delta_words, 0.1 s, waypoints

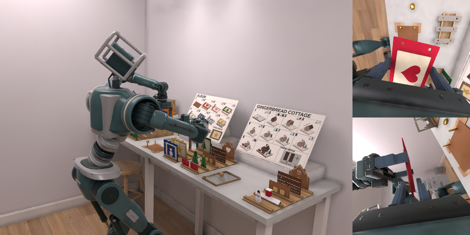R -30 383 1742, -97 0 23, 0 100 0, 28. L -81 380 1787, 1 100 0, 92 -1 39, 99. Base. Camera 574, 1 20 98, 100 -3 0

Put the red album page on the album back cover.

R right 20 near 10 tipaway 0 L right 0 tipaway 0 close 4 B500500500
